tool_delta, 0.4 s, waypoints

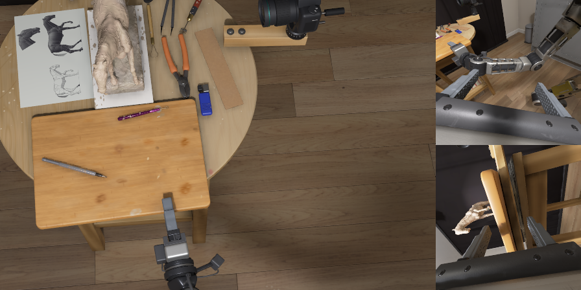R -58 1441 443, -21 0 98, 0 100 0, 71. L 3 1354 48, 50 43 75, 70 32 -64, 110. Camera 2293, 3 92 38, 100 -4 0

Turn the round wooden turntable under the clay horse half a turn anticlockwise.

R474504537500503500500 L500500500500500500500
